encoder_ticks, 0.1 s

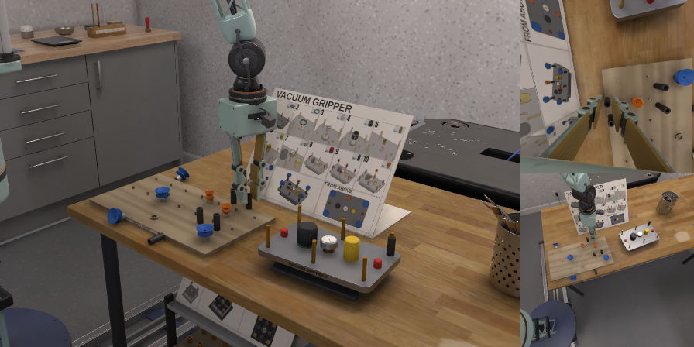R joints -39 58 104 0 17 54, 621 478 58, 0 0 -100, -26 -97 0, 26. Torso joints 252. Base. Camera 1532 -523 650, -61 70 -37, 75 66 0
1605,2713,3235,2048,2243,2663,26,252,0,0,2048

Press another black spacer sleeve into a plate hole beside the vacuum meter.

1605,2713,3235,2048,2243,2663,8,252,0,0,2048
